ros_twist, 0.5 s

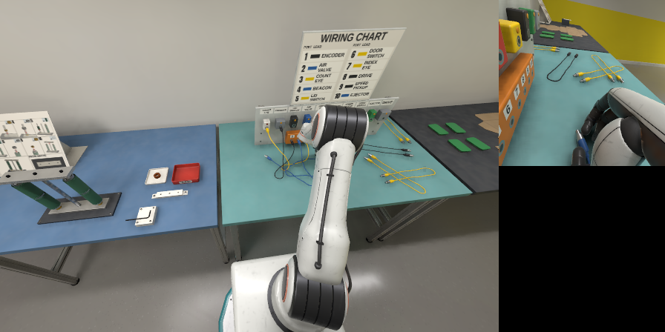R 671 -382 853, 36 -18 -92, -45 -89 0, 13, tips 25 42 155, 25 91 157, 9 62 105, -14 57 94, -30 55 85. Base. Head -8 49. Camera 20 145 1594, 65 -9 -75, -14 -99 0

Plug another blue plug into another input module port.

twist: {linear: {x: -0.025, y: -0.001, z: -0.001}, angular: {x: 0.01, y: 0.02, z: -0.16}}
gripper: {position: 0.013}
thumb: {thumb_x: 0.000, thumb_y: 0.000, thumb_z: 0.000}
index: {index_x: 0.000, index_y: 0.000, index_z: 0.000}
middle: {middle_x: 0.000, middle_y: 0.000, middle_z: 0.000}
ring: {ring_x: 0.000, ring_y: 0.000, ring_z: 0.000}
little: {little_x: 0.000, little_y: 0.000, little_z: 0.000}
cmd_vel: {linear: {x: 0.000, y: 0.000}, angular: {z: 0.000}}
head: {pan: 0.00, tilt: 0.00}
